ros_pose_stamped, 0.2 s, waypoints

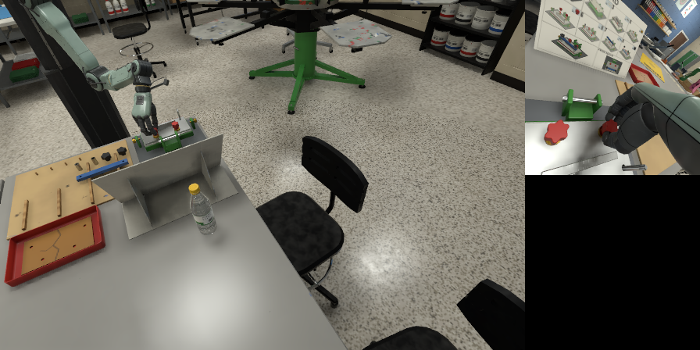R 649 127 1000, 1 0 -100, 69 -73 0, 22, tips 20 35 148, 31 75 150, 8 78 150, -13 51 68. Base. Camera 1830 -144 1747, -57 42 -71, 64 76 -7
pose: {position: {x: 0.6487, y: 0.1271, z: 0.9999}, orientation: {x: 0.929, y: 0.370, z: 0.003, w: 0.001}}
gripper: {position: 0.0221}
thumb: {thumb_x: 0.0196, thumb_y: 0.0352, thumb_z: 0.1483}
index: {index_x: 0.0308, index_y: 0.0754, index_z: 0.1497}
middle: {middle_x: 0.0078, middle_y: 0.0775, middle_z: 0.1499}
ring: {ring_x: -0.0135, ring_y: 0.0513, ring_z: 0.0675}
base: {forward: 0.0000, left: 0.0000, turn_left: 0.000}

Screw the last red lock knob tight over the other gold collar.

pose: {position: {x: 0.6477, y: 0.1256, z: 1.0053}, orientation: {x: 0.932, y: 0.363, z: -0.002, w: 0.000}}
gripper: {position: 0.0076}
thumb: {thumb_x: 0.0207, thumb_y: 0.0493, thumb_z: 0.1447}
index: {index_x: 0.0296, index_y: 0.0688, index_z: 0.1477}
middle: {middle_x: 0.0082, middle_y: 0.0693, middle_z: 0.1471}
ring: {ring_x: -0.0134, ring_y: 0.0504, ring_z: 0.0680}
